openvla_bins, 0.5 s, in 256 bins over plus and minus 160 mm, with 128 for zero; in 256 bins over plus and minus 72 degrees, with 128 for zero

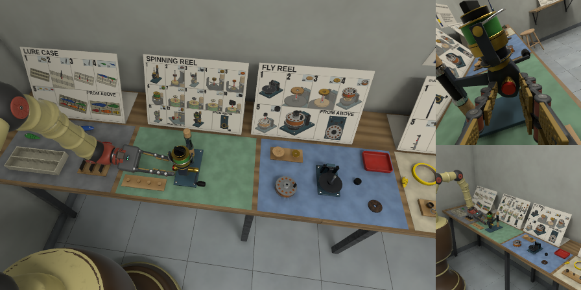R -175 80 968, 98 20 8, -18 96 -22, 34. Base. Camera 932, -2 -55 -84

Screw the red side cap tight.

99 112 110 144 126 136 143 128 128 128
